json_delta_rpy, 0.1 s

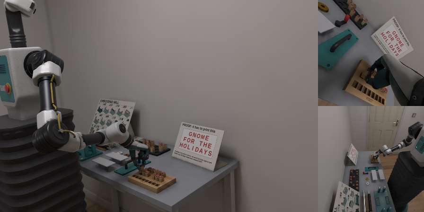R 282 -389 66, -1 -17 -99, 100 -9 0, 5, tips 17 32 124, 17 60 126, 6 45 62, -10 43 56, -22 42 51. Base. Camera -597 -1271 595, 75 63 -20, 63 -77 -8

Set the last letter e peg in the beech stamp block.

{"arm": {"position": {"x": 1.0, "y": -0.7, "z": -2.1}, "grip": 0.00, "thumb": {"thumb_x": -1.5, "thumb_y": 0.7, "thumb_z": -0.1}}}
